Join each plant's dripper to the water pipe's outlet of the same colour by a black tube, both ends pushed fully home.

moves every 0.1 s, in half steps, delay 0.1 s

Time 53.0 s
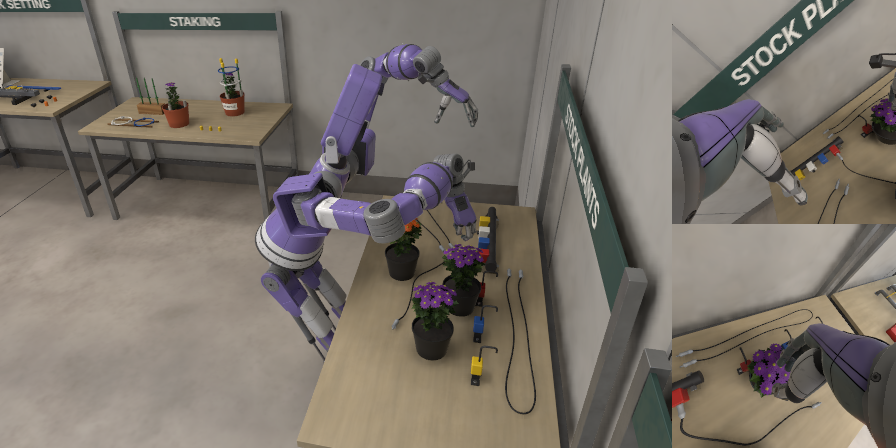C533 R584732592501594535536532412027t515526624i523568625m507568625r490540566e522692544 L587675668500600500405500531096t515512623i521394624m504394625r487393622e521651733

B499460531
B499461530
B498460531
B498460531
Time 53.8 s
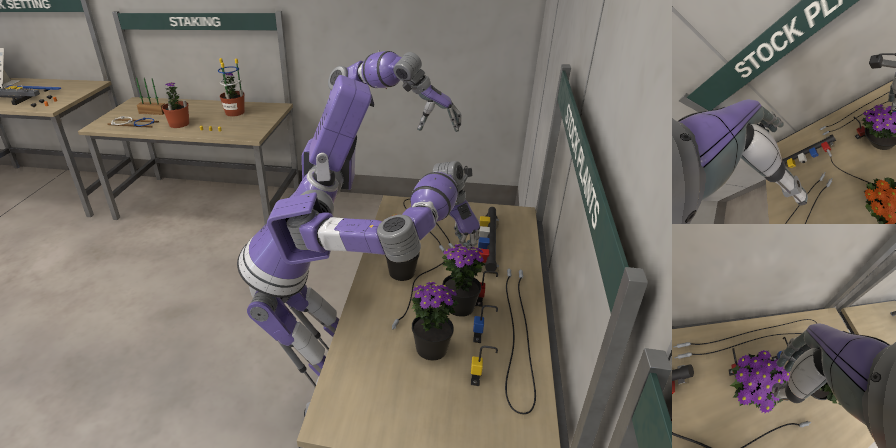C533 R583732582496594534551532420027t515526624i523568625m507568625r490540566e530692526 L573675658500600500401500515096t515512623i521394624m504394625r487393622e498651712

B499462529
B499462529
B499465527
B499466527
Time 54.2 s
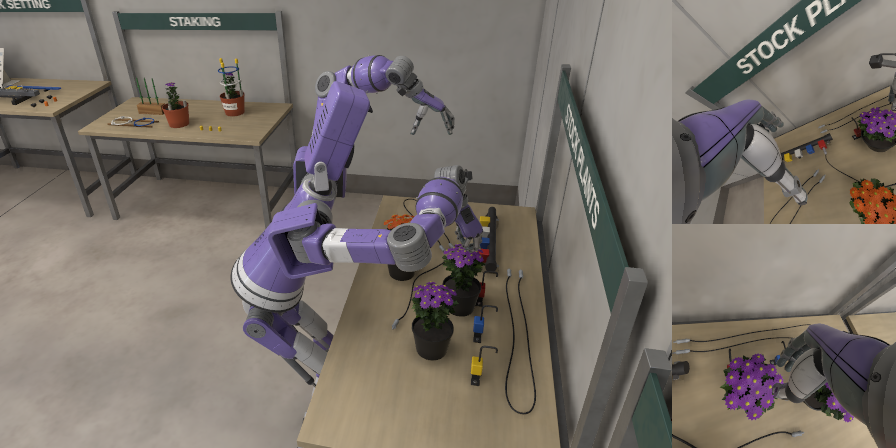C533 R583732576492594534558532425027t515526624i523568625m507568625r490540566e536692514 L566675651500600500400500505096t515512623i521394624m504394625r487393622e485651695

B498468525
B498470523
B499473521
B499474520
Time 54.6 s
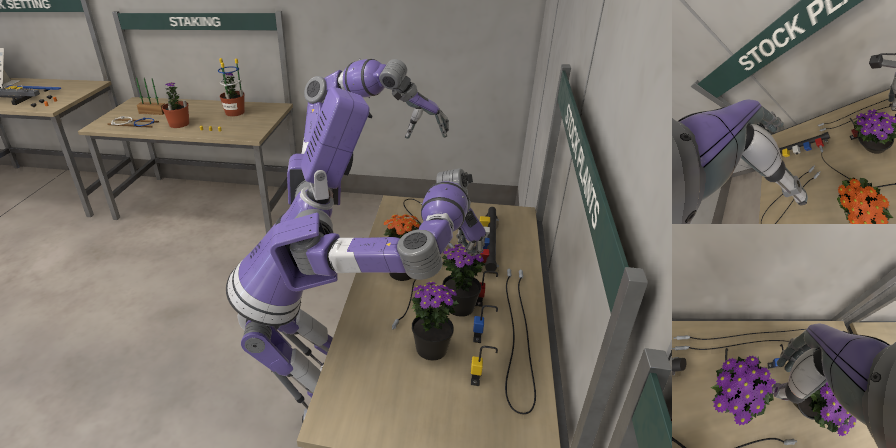C533 R583732572490594533564532430027t515526624i523568625m507568625r490540566e541692507 L561675645500600500400500498096t515512623i521394624m504394625r487393622e477651684

B499476518
B499479516
B500483514
B500485512
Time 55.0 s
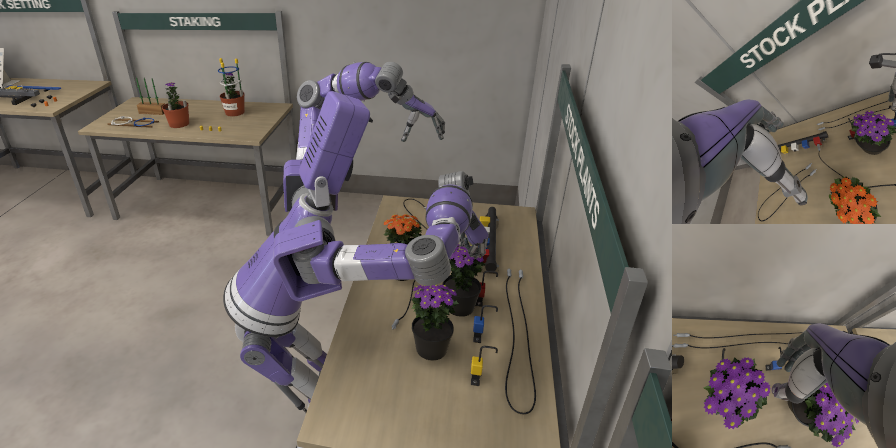C533 R584732569488594533567532433027t515526624i523568625m507568625r490540566e545692502 L558675641500600500400500492096t515512623i521394624m504394625r487393622e472651676

B499488509
B499491507
B499494505
hold
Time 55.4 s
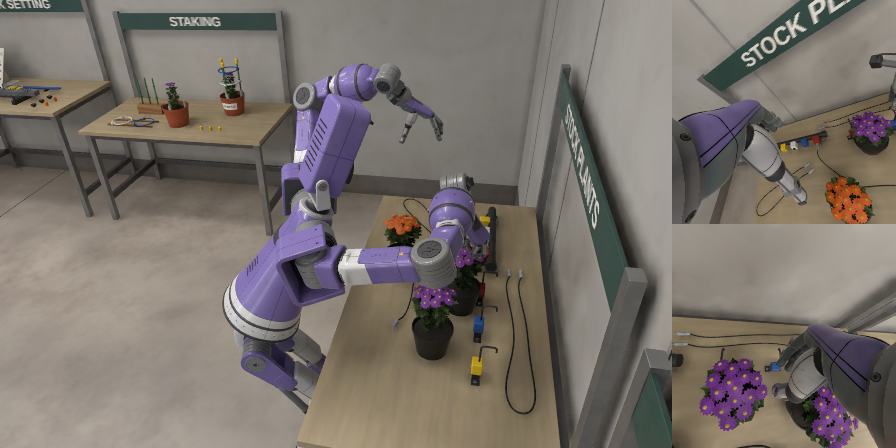C533 R584732568487594532569532435027t515526624i523568625m507568625r490540566e546692500 L556675639500600500401500490096t515512623i521394624m504394625r487393622e471651673

hold
hold
hold
hold
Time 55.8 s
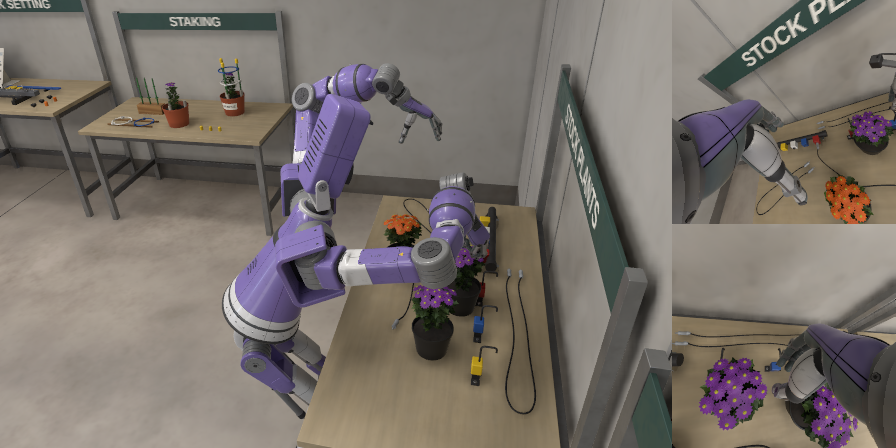C533 R584732568487594532569532435027t515526624i523568625m507568625r490540566e547692500 L556675639500600500401500490096t515512623i521394624m504394625r487393622e470651672

R501518487502500508500
R501540473505500516500
R502564460507502525500
R501580450510504531500
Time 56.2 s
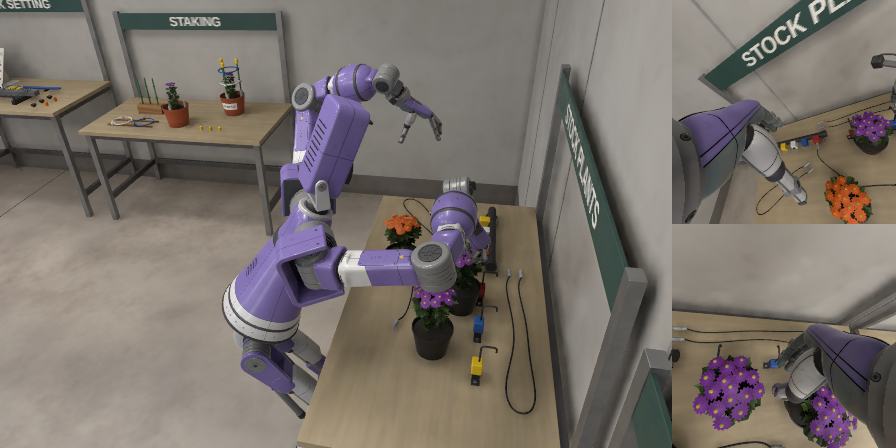C533 R584738564480592534566538436027t515526624i523568625m507568625r490540566e546697496 L556675639500600500401500490096t515512623i521394624m504394625r487393622e470651672

R501590441511504534500
R500592438513504535500
R497588443512506536500
R497582452510506535500
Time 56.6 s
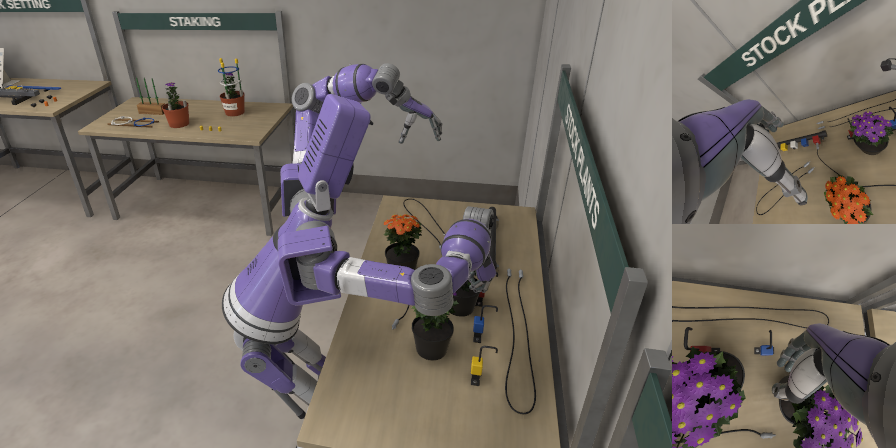C533 R584754554462583541554556438027t515526624i523568625m507568625r490540566e544706489 L556675639500600500401500490096t515512623i521394624m504394625r487393622e470651672

R499576461508506534500
R500576463508508534500
R500568472508508534500
R497562480508506534500
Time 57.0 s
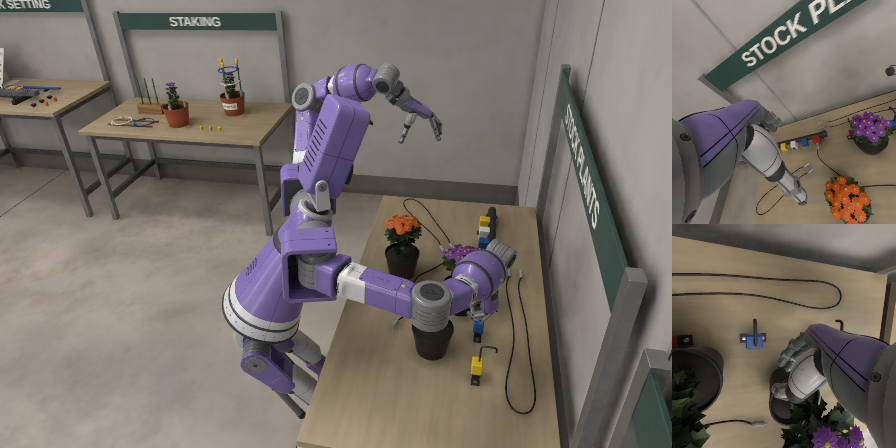C533 R582772544442565550531574440027t515526624i523568625m507568625r490540566e544718489 L556675639500600500401500490096t515512623i521394624m504394625r487393622e470651672

R498556487507506536500
R500546496505506532500
R500530500502506524500
R499520502502504517500
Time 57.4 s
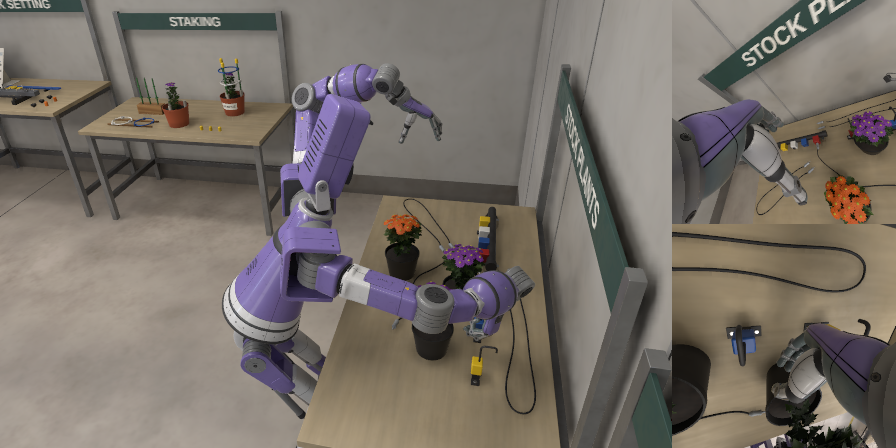C533 R582782543431546556509582443027t515526624i523568625m507568625r490540566e547725498 L556675639500600500401500490096t515512623i521394624m504394625r487393622e470651672

R500508500500502509500
hold
hold
hold
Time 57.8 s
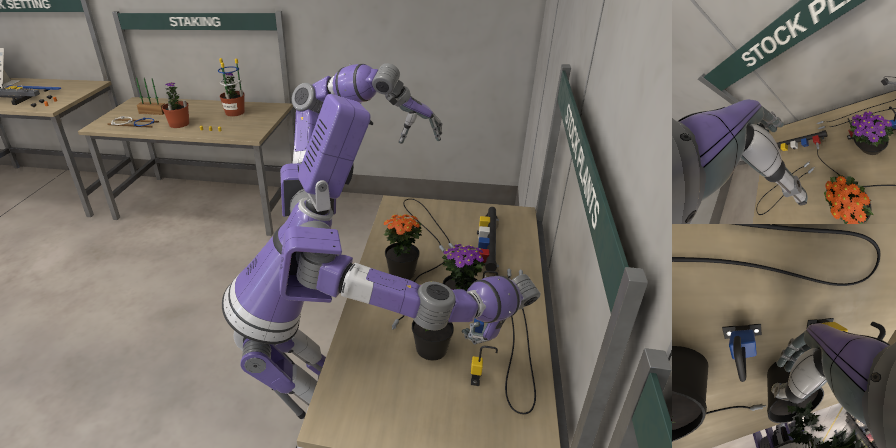C533 R582783543429542557503582443027t515526624i523568625m507568625r490540566e548726501 L556675639500600500401500490096t515512623i521394624m504394625r487393622e470651672

R491514504
R480528507
R474536509
R477534508
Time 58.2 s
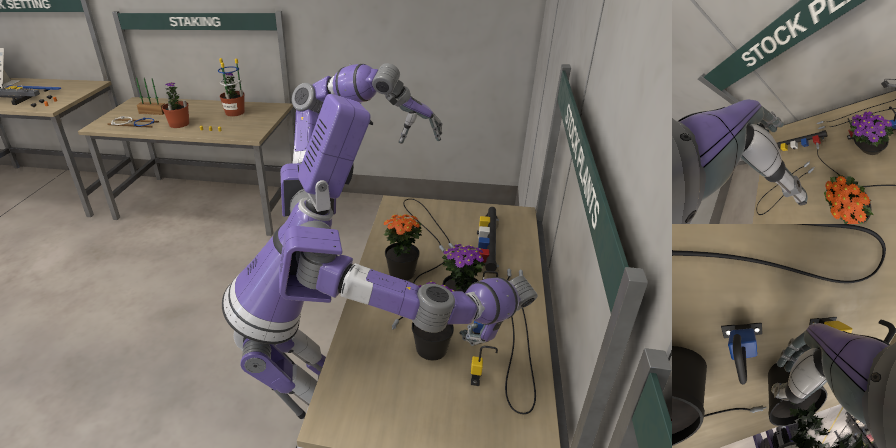C533 R579787544429542557503582443027t515526624i523568625m507568625r490540566e547728499 L556675639500600500401500490096t515512623i521394624m504394625r487393622e470651672

R475528507
R470518504e490500476
R474508501e490496476
R478500499
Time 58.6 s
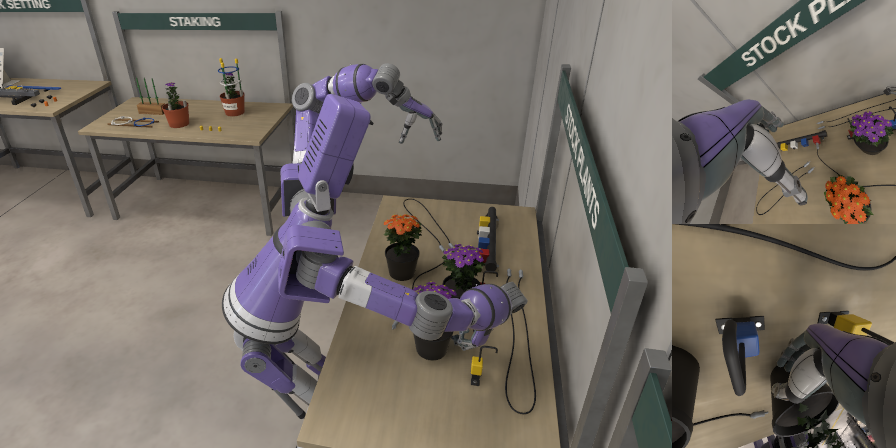C533 R573792545429542556503582443027t515526624i523568625m507568625r490540566e545730495 L556675639500600500401500490096t515512623i521394624m504394625r487393622e470651672

R479500500
R478500499
R478500499m499500501
R480498498
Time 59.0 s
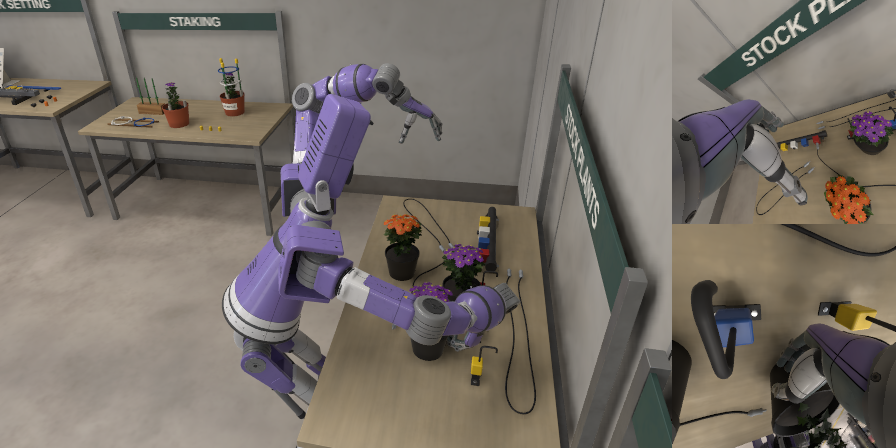C533 R569792545429542556503582443026t515526624i523568625m507567625r490540566e543730492 L556675639500600500401500490096t515512623i521394624m504394625r487393622e470651672

R479498497
R479498497
R480500498
R482500499
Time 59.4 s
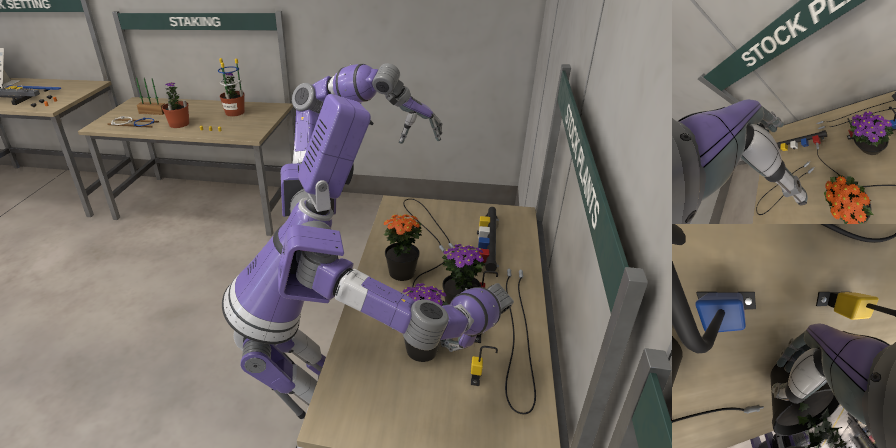C533 R564792544429542557503582443027t515526624i523568625m506568626r490540566e540730487 L556675639500600500401500490096t515512623i521394624m504394625r487393622e470651672

R488500500
R496500500
hold
hold
R521492500m500500499
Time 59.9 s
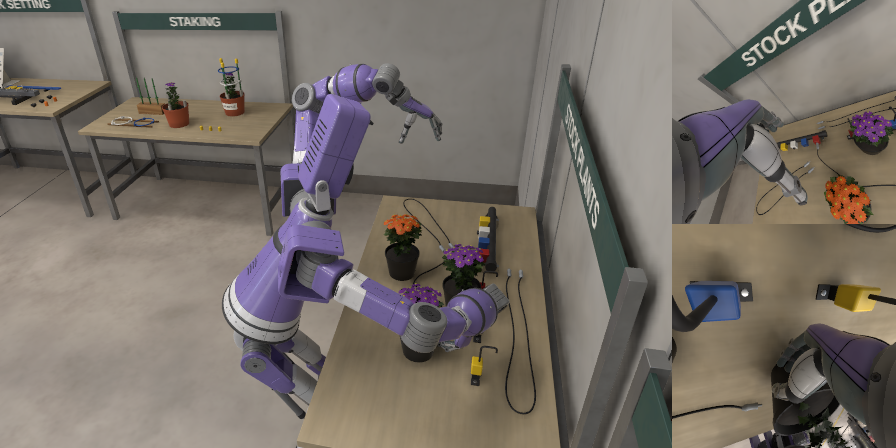C533 R563792544429542557503582443027t515526624i523568625m506568626r490540566e540730486 L556675639500600500401500490096t515512623i521394624m504394625r487393622e470651672

R542478503498504499500
R557448514489514499500
R554424522483524497500
R550406526480530498500
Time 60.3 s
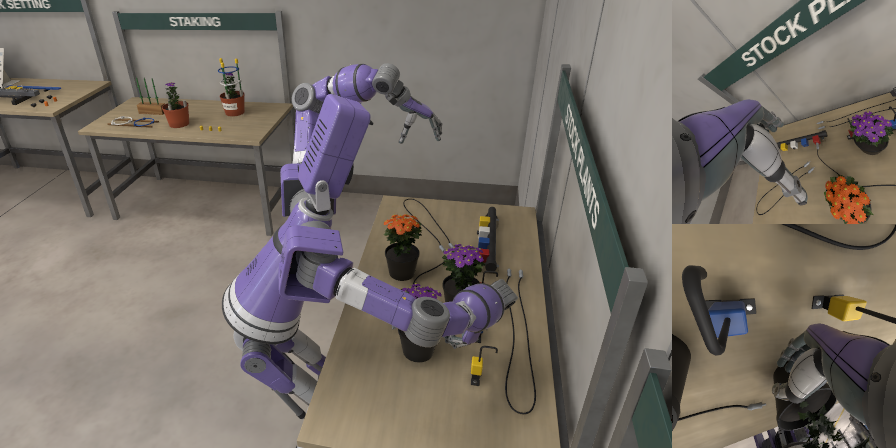C533 R572784546433545559500579439027t515526624i523568625m506568625r490540566e544725492 L556675639500600500401500490096t515512623i521394624m504394625r487393622e470651672

R542406524480532498500
R527412522481534496500
R508420523484534496500
R491426520484532496500e496454486
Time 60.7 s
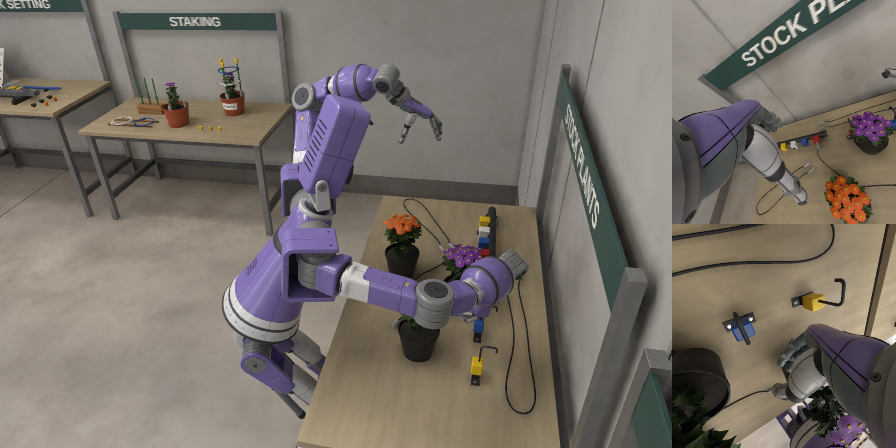C533 R579768551448554566487571431027t515526624i523568625m506568625r490540566e546717494 L556675639500600500401500490096t515512623i521394624m504394625r487393622e470651672

R482426520484532496500
R475424516485534494500
R469428515485534494500
R464428514484534496500
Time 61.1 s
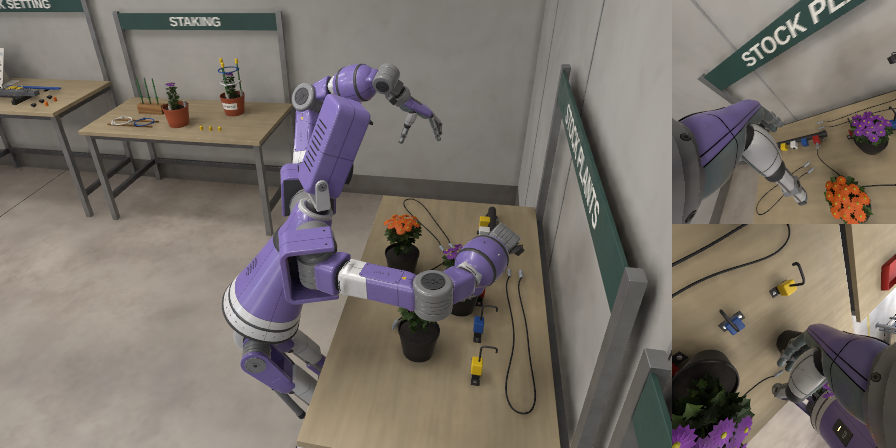C533 R576750556470565570471563428027t515526624i523568625m506568625r490540566e544706489 L556675639500600500401500490096t515512623i521394624m504394625r487393622e470651672

R462432515483534497500
R459434516481532496500
R460440519483530497500
R470454517488524498500
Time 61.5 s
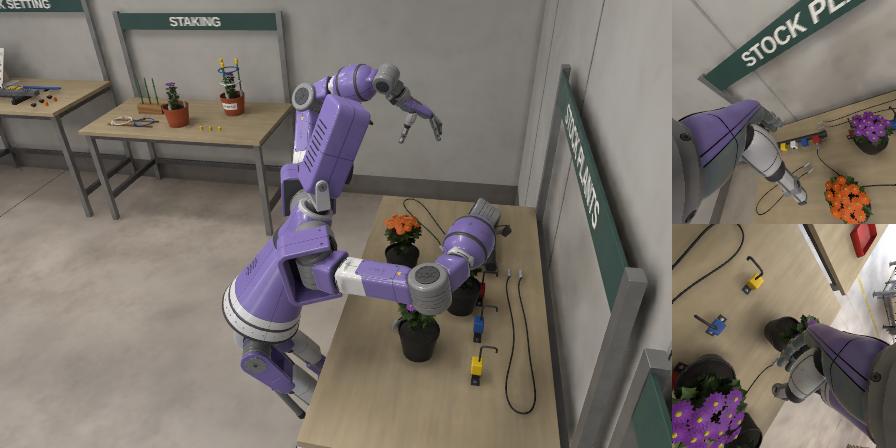C533 R568736559489575565456555429027t515526624i523568625m506568625r490540566e542698488 L556675639500600500401500490096t515512623i521394624m504394625r487393622e470651672

R481470513491516500500
R490486506497508501500
R496496503
R500500500500500500500
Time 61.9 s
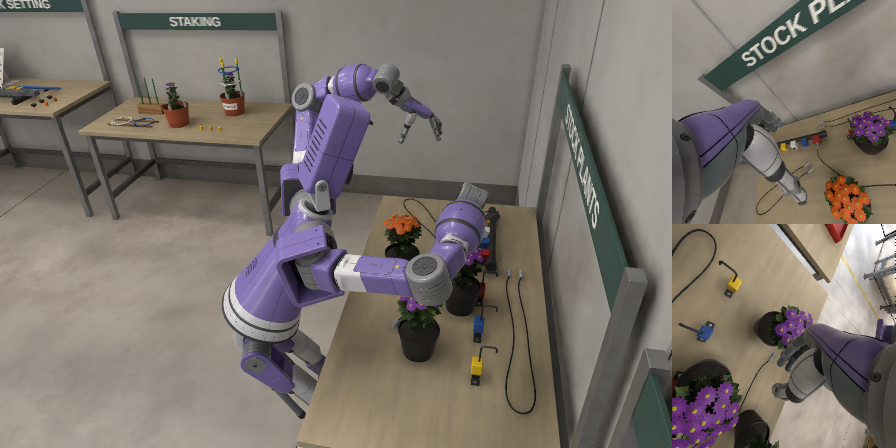C533 R565731561496578563449552432027t515526624i523568625m506568625r490540566e542695488 L556675639500600500401500490096t515512623i521394624m504394625r487393622e470651672

hold
hold
B500502500
B501504499
B502506499
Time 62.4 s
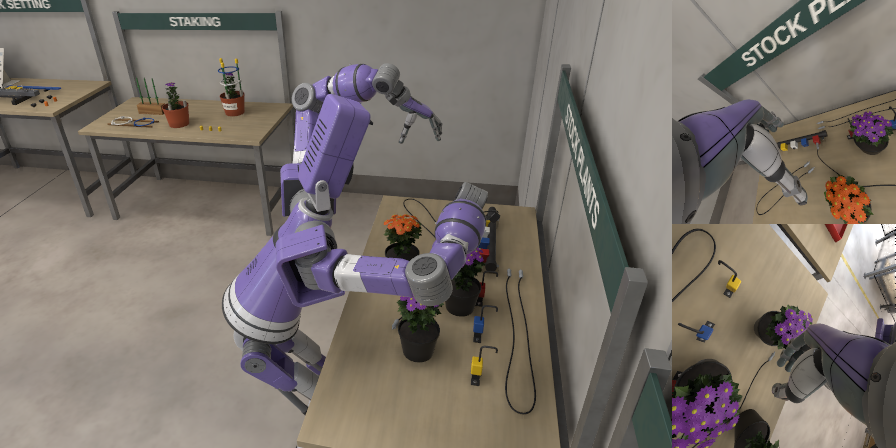C533 R565731561496578562449552432027t515526624i523568625m506568625r490540566e542695489 L556675639500600500401500490096t515512623i521394624m504394625r487393622e470651673

B502509499
B503512499
B503514498
B504516497
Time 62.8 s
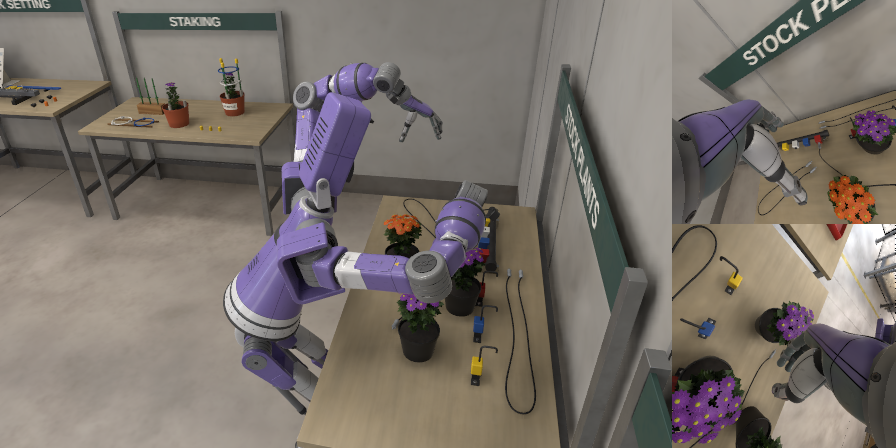C533 R566731564497578562449552432027t515526624i523568625m506568625r490540566e542695492 L557675642500600500401500490096t515512623i521394624m504394625r487393622e471651676

B505519497
B505521497
B505523497
B506525496
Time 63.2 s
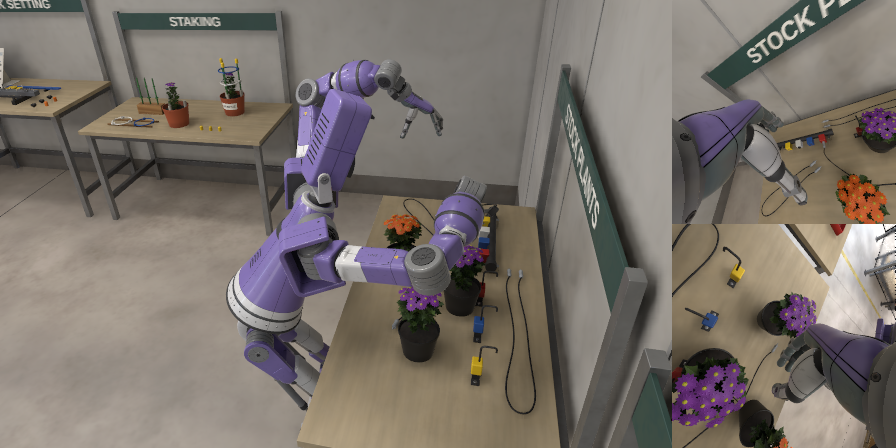C533 R567731573497578562448552432027t515526624i523568625m506568625r490540566e543695502 L559675651500600500400500491096t515512623i521394624m504394625r487393622e474651686

B507528496
R502500501 B507529495
B508531495
B508532495
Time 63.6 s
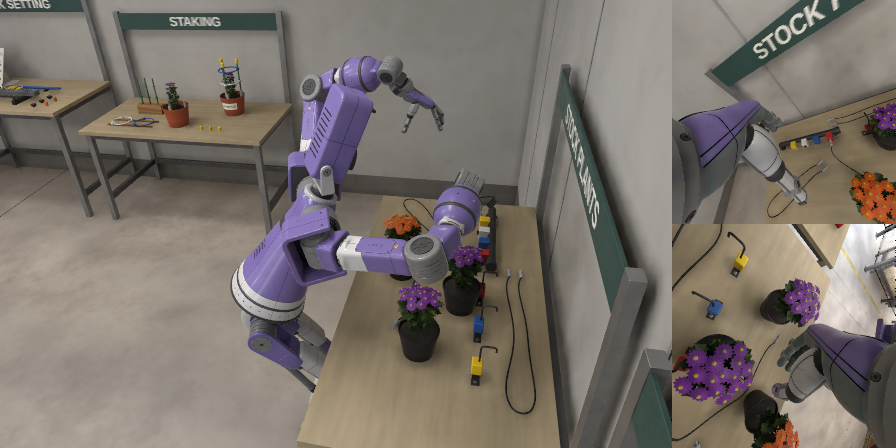C533 R569731583498578562447552433027t515526624i523568625m506568625r490540566e544695513 L561675662500600500400500492096t515512623i521394624m504394625r487393622e477651699

B508535495
B509536495
B509537495
B509538494
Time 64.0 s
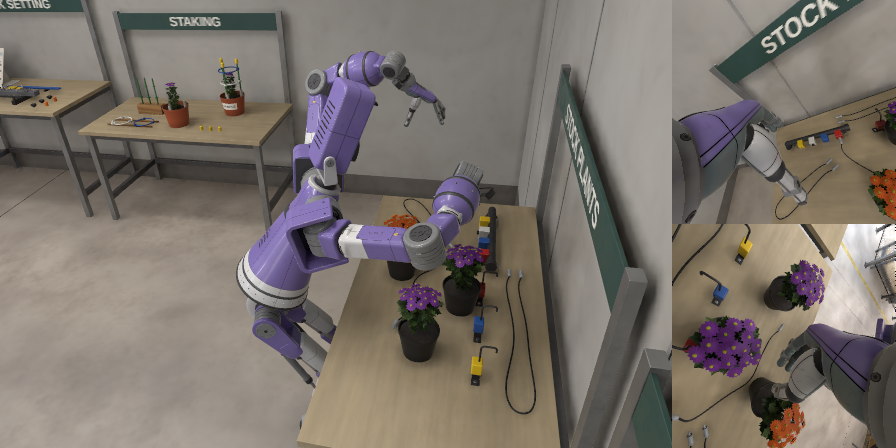C533 R571731597499578563446552434027t515526624i523568625m506568625r490540566e545695527 L565675675500600500400500494096t515512623i521394624m504394625r487393622e481651714

B509538494
B510540494
B510541494
B510540494
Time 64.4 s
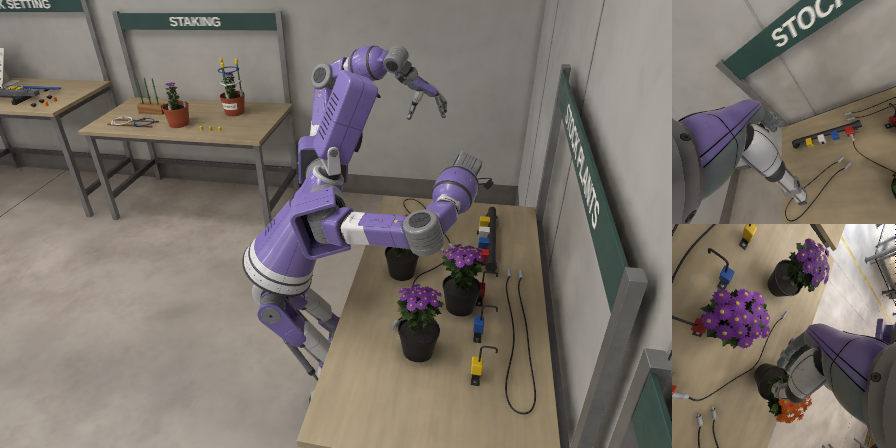C533 R573731610500578563445552435027t515526624i523568625m506568625r490540566e546695539 L568675688500600500400500495096t515512623i521394624m504394625r487393622e485651726

B510541494
B510541494
B510541494
B510541494
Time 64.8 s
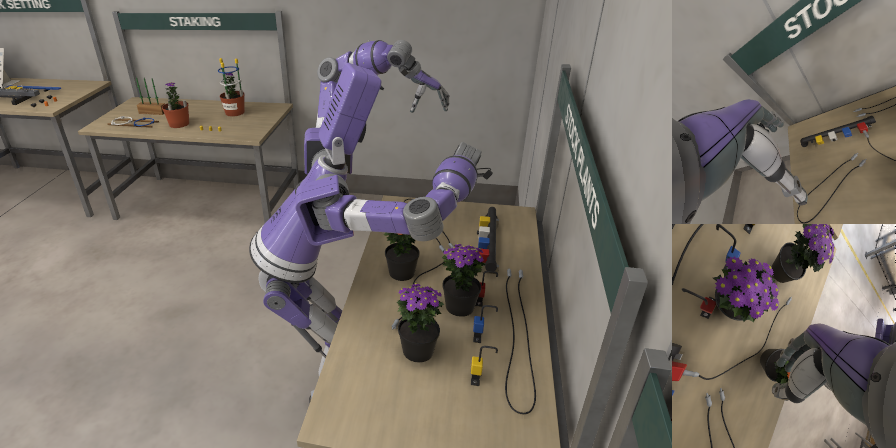C533 R576731625501578562444552436027t515526624i523568625m506568625r490540566e548695555 L573675704500600500400500497096t515512623i521394624m504394625r487393622e490651744

B510540494
B510539494
B510539494
B509538494
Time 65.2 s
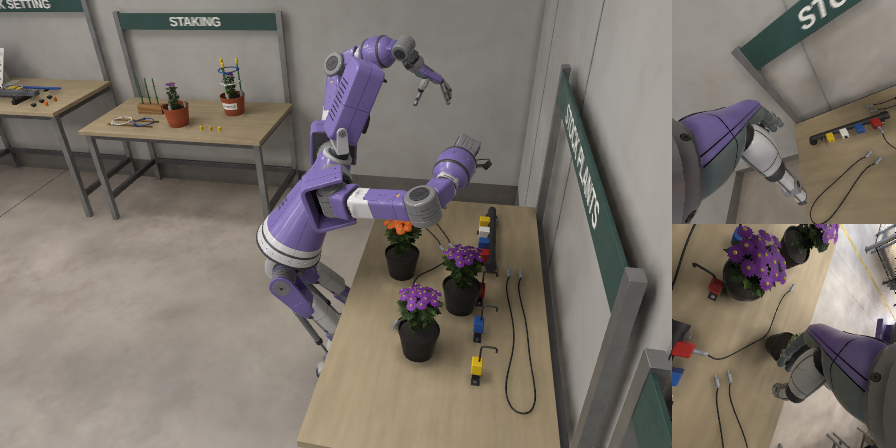C533 R580731643502578562443552437027t515526624i523568625m506568625r490540566e551695575 L579675721500600500400500499096t515512623i521394624m504394625r487393622e497651764

B509537495
B508535495
B508534495
B508533495
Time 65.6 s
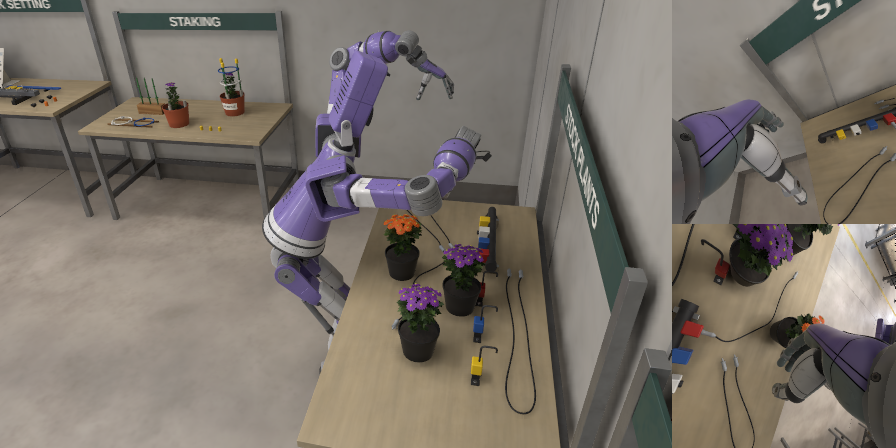C533 R584731657503578562442552438027t515526624i523568625m506568625r490540566e553695589 L583675735500600500400500501096t515512623i521394624m504394625r487393622e502651779

B508531495
B507528496
B506527496
B506525496
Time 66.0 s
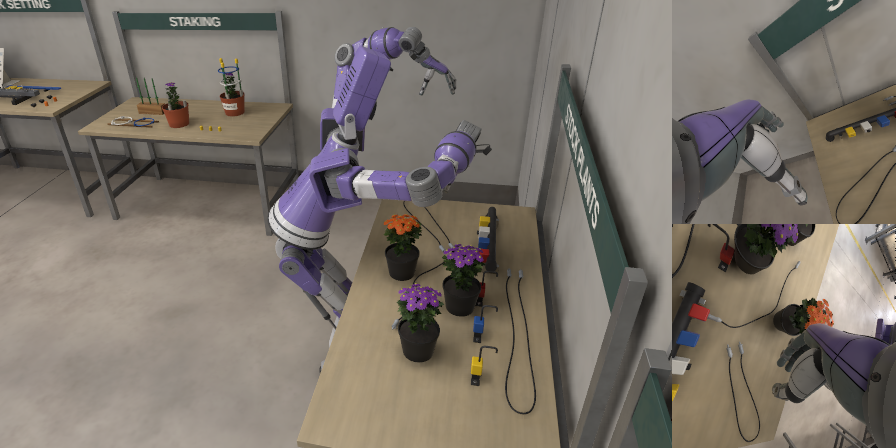C533 R587731668504578562441552438027t515526624i523568625m506568625r490540566e555695600 L587675747500600500400500502096t515512623i521394624m504394625r487393622e507651792

B506523496
B505520497
B504519498
B504516498
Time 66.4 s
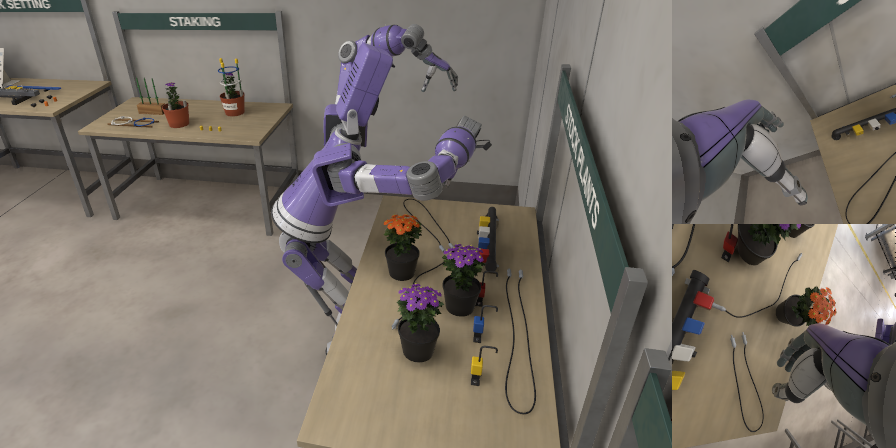C533 R589731676505578562440552439027t515526624i523568625m506568625r490540566e556695607 L590675754500600500400500503096t515512623i521394624m504394625r487393622e509651798

B504513498
B503511498
B502509499
B501506499
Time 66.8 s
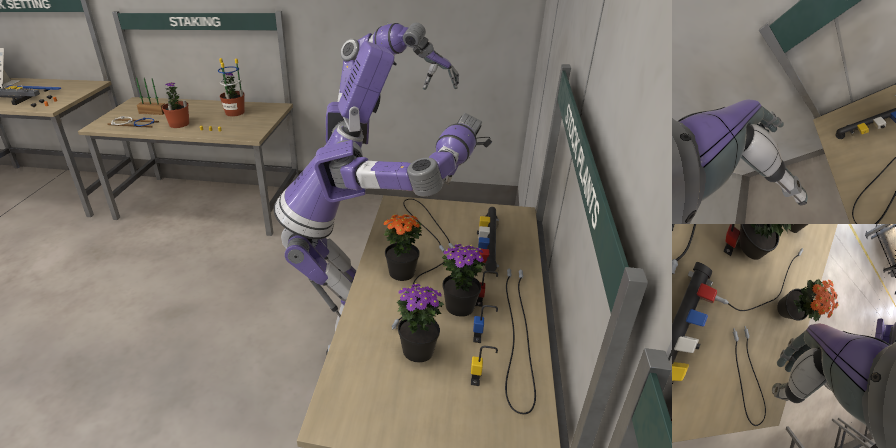C533 R591731681505578562440552439027t515526624i523568625m506568625r490540566e558695613 L592675760500600500400500504096t515512623i521394624m504394625r487393622e512651805

hold
hold
hold
hold
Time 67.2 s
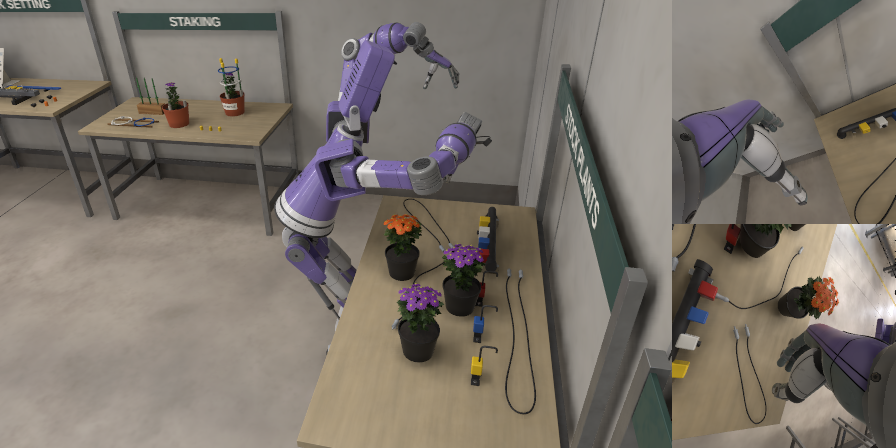C533 R591731682505578562440552440027t515526624i523568625m506568625r490540566e558695614 L592675761500600500400500504096t515512623i521394624m504394625r487393622e512651806

hold
R501516498494504499500t500501500i500499500m500499500
R501534494487510499500t501503500
R500554491479516500500t501511498i500495499m500495499r500500498
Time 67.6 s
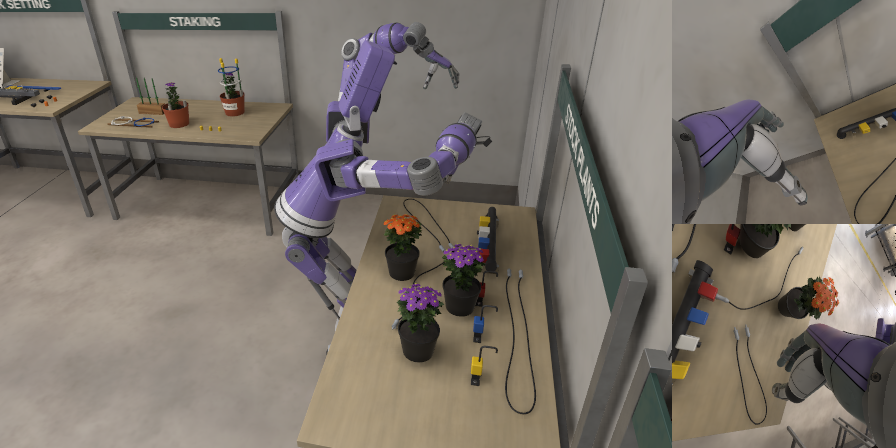C533 R591733682507580560439551439026t515527624i523567625m506567625r490540566e558696614 L592675761500600500400500504096t515512623i521394624m504394625r487393622e512651806

R503566490475520500500t500502500i500499500m500499500r499500500
R505572491473522503500t501509498i500495499m500496499r500500498
R509572492473524503500t500494501i500502501m500502501r500500501
R508574493472526505500
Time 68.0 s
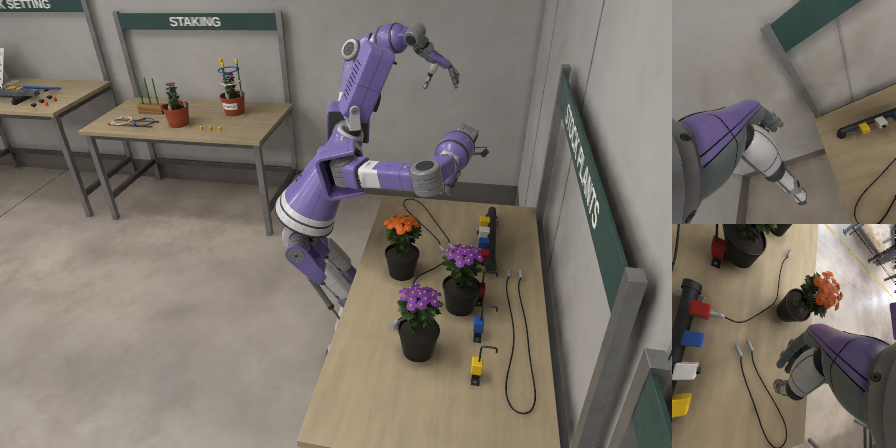C533 R592748679513589543429539441014t516534623i523563625m506564624r490540565e561699617 L592675761500600500400500504096t515512623i521394624m504394625r487393622e512651806

R507574495471526507500
R507570495473524508500e523520533
R507570495474524509500e522520535
R508568493476526510500e522526538
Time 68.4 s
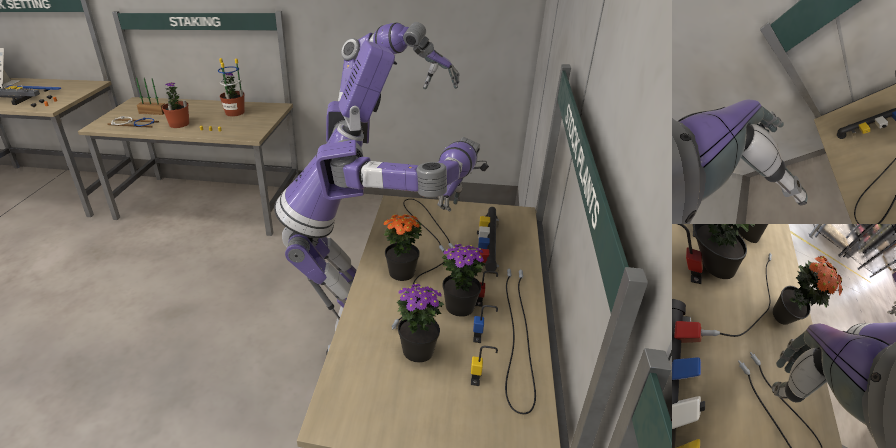C533 R594764677515597521417523449024t515527624i523566626m506566625r490540566e566704625 L592675761500600500400500504096t515512623i521394624m504394625r487393622e512651806

R509566492478526511500e521528540
R509568492477526512500e520536541
R508562493480524512500
R505548496483518509500
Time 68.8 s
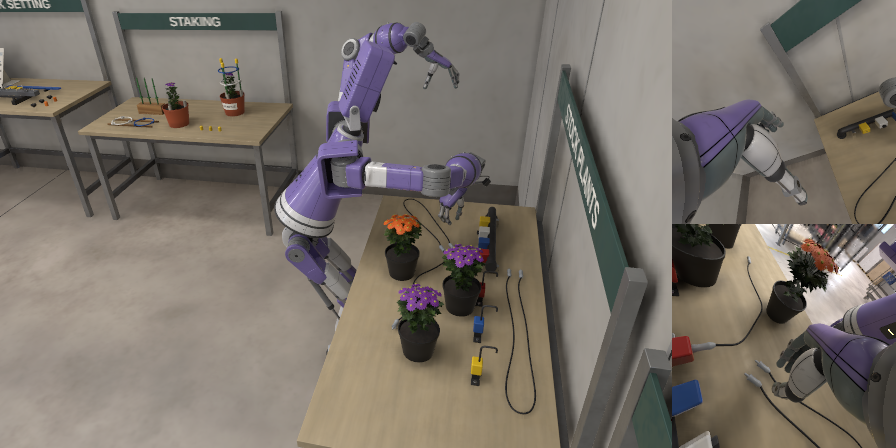C533 R596778675508600502408508463024t515527624i523566626m506566625r490540566e570711633 L592675761500600500400500504096t515512623i521394624m504394625r487393622e512651806

R504532497490512506500
R501518498494506503500
R500506500
hold
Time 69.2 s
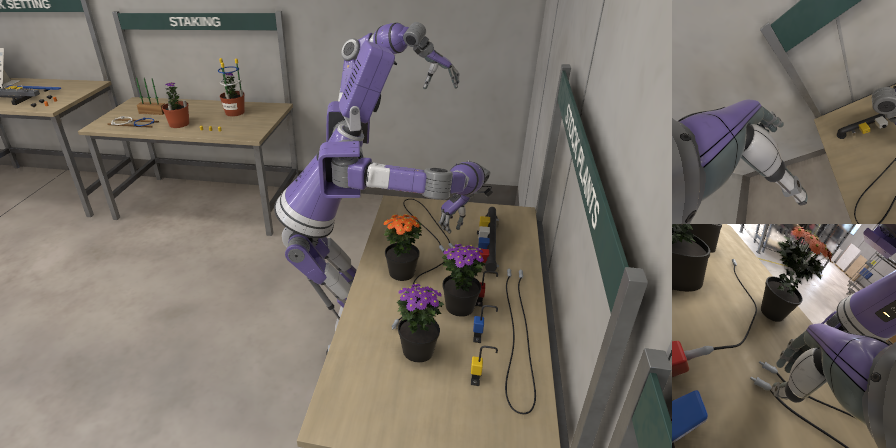C533 R596785674504600494405502470024t515527624i523566626m506566625r490540566e571714636 L592675761500600500400500504096t515512623i521394624m504394625r487393622e512651806

hold
hold
R503522499503502499500
R503546499
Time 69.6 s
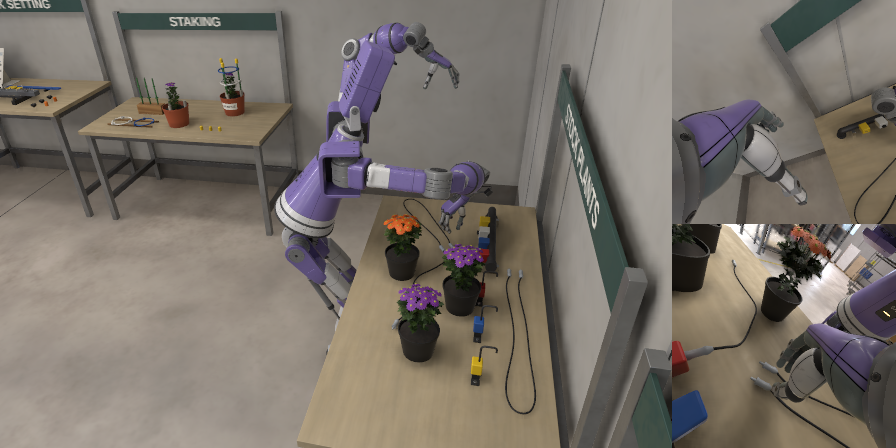C533 R596785674504600494405502470024t515527624i523566626m506566625r490540566e571714636 L592675761500600500400500504096t515512623i521394624m504394625r487393622e512651806

R504566497
R506568497
R505560498
R504536500
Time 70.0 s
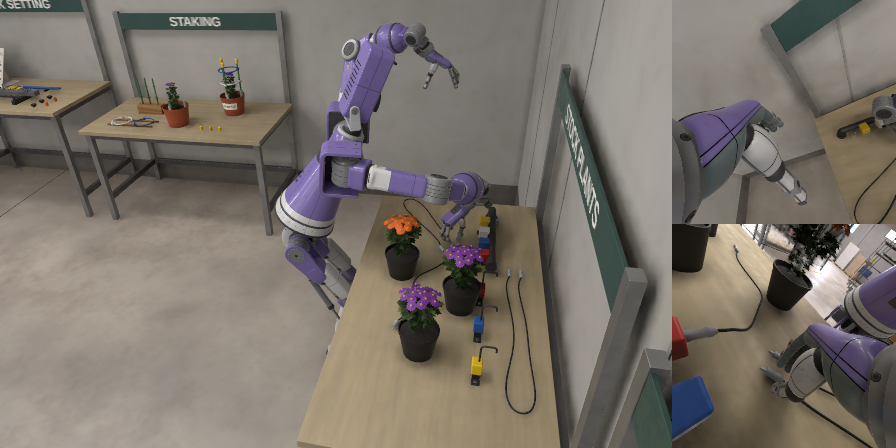C533 R597798673504600495404502471024t515527624i523566626m506566625r490540566e571721639 L592675761500600500400500504096t515512623i521394624m504394625r487393622e512651806

R504524500
R506516501
hold
R502504501
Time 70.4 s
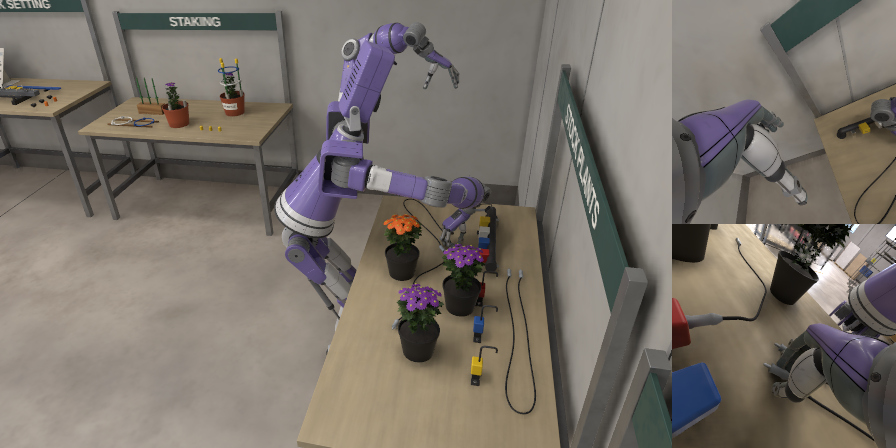C533 R598803674504600495404502471024t515527624i523566626m506567625r490540566e572725641 L592675761500600500400500504096t515512623i521394624m504394625r487393622e512651806

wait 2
R500504500t500505501i500494500m500496501
R498504499t500505500
Rt500505500i500494500m500496500
R501506498t500506500i500494500m500495500
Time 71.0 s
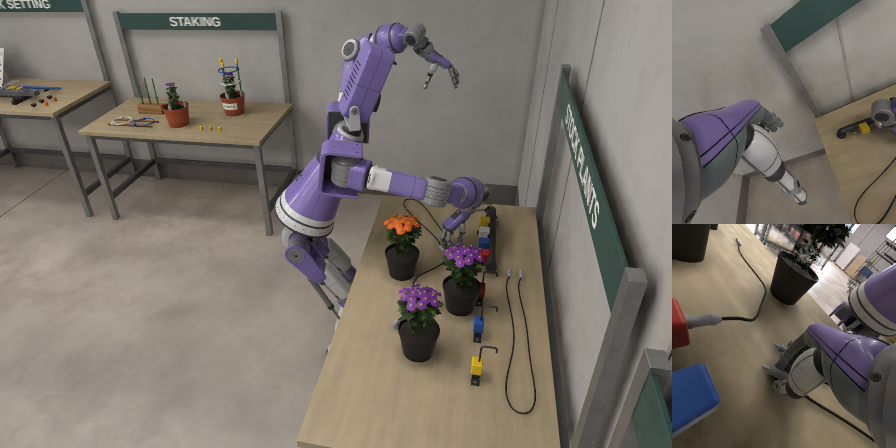C533 R598802673504600495405502470016t515532624i523561626m506564625r490540566e571725641 L592675761500600500400500504096t515512623i521394624m504394625r487393622e512651806

Ri500494500m500495500
Rt500505500i500493500
Rt500502499i500496499m500499500
Rt500509497i499495498m500497499r500500499
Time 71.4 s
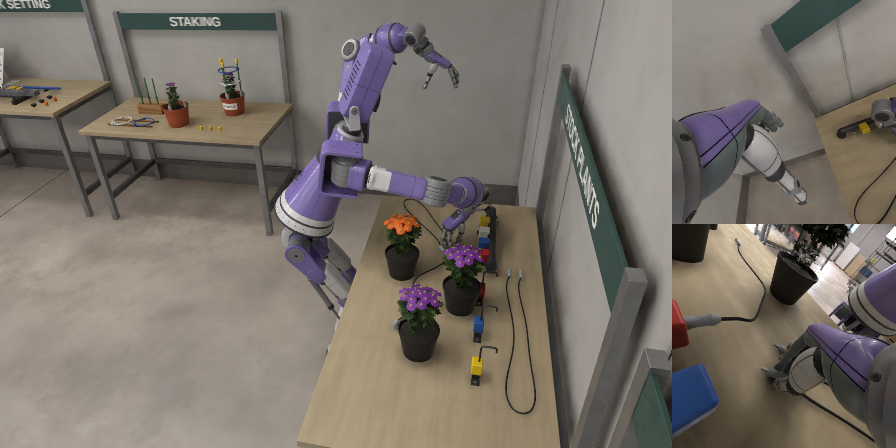C533 R598802674504600495404502471011t515533625i524558627m506560626r490540566e571725641 L592675761500600500400500504096t515512623i521394624m504394625r487393622e512651806

Rt501515494i498492496m500495497r500500497
Rt502520493i498490496m500493496
R503502499t502518494i498489496m500492497r500500497
R503488499501498498500r500500497
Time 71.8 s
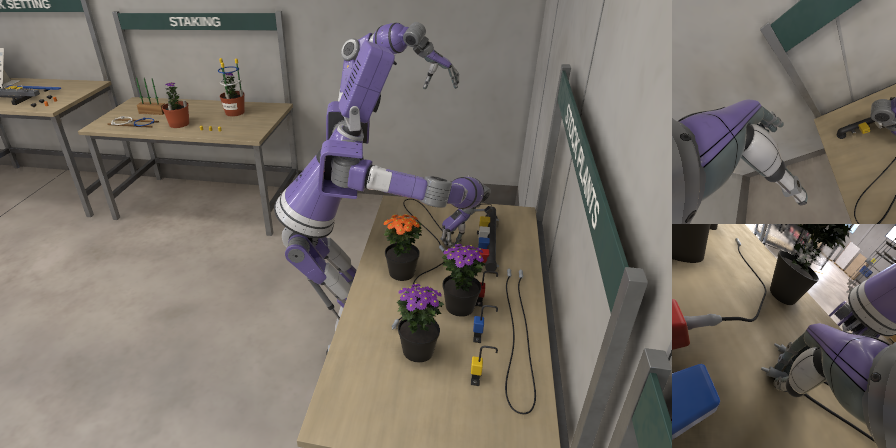C533 R598803673504600495404502471009t515536624i524558626m506560625r490540563e571725641 L592675761500600500400500504096t515512623i521394624m504394625r487393622e512651806

R502472497502492497500m499492497
R501466494504484493500r500500497
R500470491505474491500
R502478488505470491500r500501497
